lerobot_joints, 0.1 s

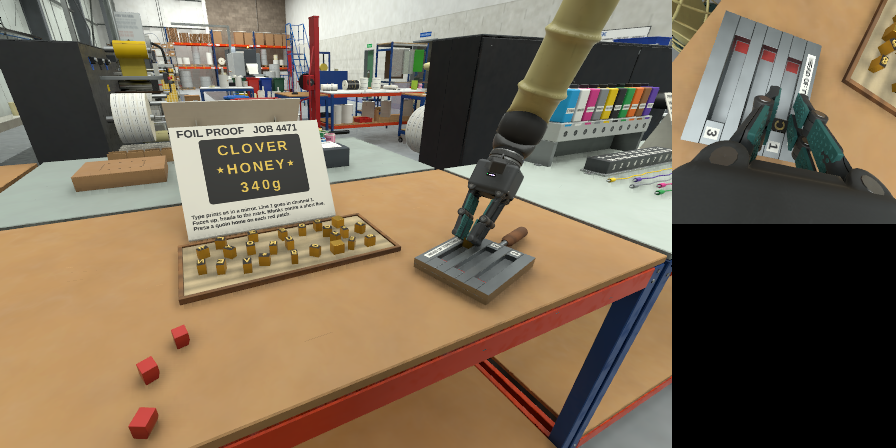R joints 141 35 -24 115 25 -41 26, 521 -462 914, -2 55 -84, 100 4 0, 20. Torso joints 705. Base. Camera 225 105 1210, 72 -55 -43, -61 -80 0
{"j1.pos": 140.9, "j2.pos": 34.8, "j3.pos": -24.4, "j4.pos": 114.7, "j5.pos": 25.3, "j6.pos": -41.0, "j7.pos": 25.7, "grip.pos": 18, "t1.pos": 705.1, "forward.pos": 0.0, "left.pos": 0.0, "turn_left.pos": 0.0}

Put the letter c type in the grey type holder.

{"j1.pos": 141.1, "j2.pos": 34.7, "j3.pos": -24.6, "j4.pos": 114.9, "j5.pos": 25.3, "j6.pos": -40.6, "j7.pos": 25.6, "grip.pos": 9, "t1.pos": 705.0, "forward.pos": 0.1, "left.pos": 0.0, "turn_left.pos": 0.0}
